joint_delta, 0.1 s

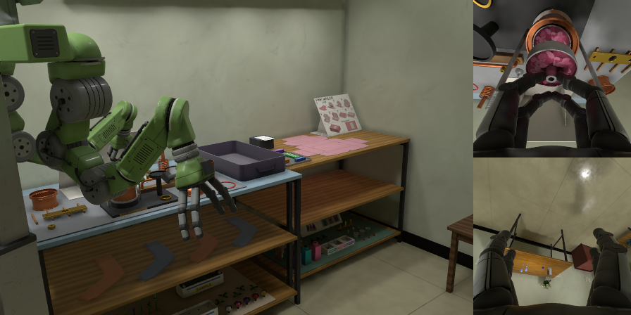R joints 87 -38 85 88 116 154 24, 104 -569 1068, 3 -34 -94, 100 8 0, 126, tips 18 -74 147, 18 74 147, -18 74 147, -18 -74 147. L joints -5 6 45 68 94 146 97, 566 261 983, 12 42 -90, -95 31 1, 12, tips 19 12 146, 18 -16 146, -18 -5 145, -18 5 145. Torso joints 749. Base. Camera -593 -1111 1454, 80 53 -26, 55 -84 -4

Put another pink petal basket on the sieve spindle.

Rt500500500i500500500m500500500r500500500 L500499497502502498503488t500489495i500516494m500513493r500487493 B500500500
